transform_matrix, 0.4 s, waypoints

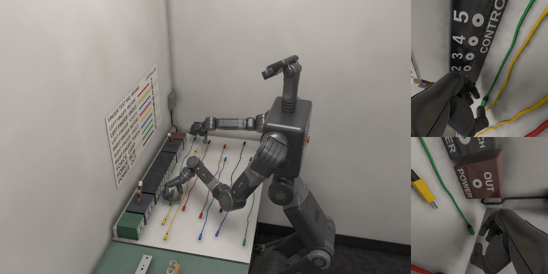R 579 -447 31, 8 -64 -76, 99 11 1, 6, tips 17 32 106, 18 62 107, 6 43 74, -10 40 66, -21 39 60. L 492 170 15, -13 64 -76, -98 -21 -2, 7, tips 17 -31 106, 18 -63 108, 7 -43 75, -10 -40 66, -21 -39 59. Base. Camera -180 1482 1296, 29 -80 -53, -94 -34 -1
right matrix: -0.074 0.994 0.079 0.579 0.760 0.108 -0.641 -0.447 -0.646 0.012 -0.763 0.031; gripper: 0.006; thumb: 0.017 0.032 0.106; index: 0.018 0.062 0.107; middle: 0.006 0.043 0.074; ring: -0.010 0.040 0.066; little: -0.021 0.039 0.060
left matrix: 0.173 -0.977 -0.125 0.492 -0.741 -0.213 0.636 0.170 -0.649 -0.017 -0.761 0.015; gripper: 0.007; thumb: 0.017 -0.031 0.106; index: 0.018 -0.063 0.108; middle: 0.007 -0.043 0.075; ring: -0.010 -0.040 0.066; little: -0.021 -0.039 0.059
base: 0.000 0.000 0.000

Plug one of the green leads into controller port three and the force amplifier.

right matrix: -0.070 0.994 0.078 0.601 0.760 0.104 -0.642 -0.444 -0.646 0.014 -0.763 0.006; gripper: 0.007; thumb: 0.017 0.031 0.106; index: 0.018 0.063 0.107; little: -0.021 0.039 0.059
left matrix: 0.184 -0.974 -0.133 0.501 -0.739 -0.227 0.634 0.172 -0.648 -0.018 -0.762 0.002; ring: -0.010 -0.040 0.065; little: -0.021 -0.040 0.059
base: 0.001 -0.001 -0.001
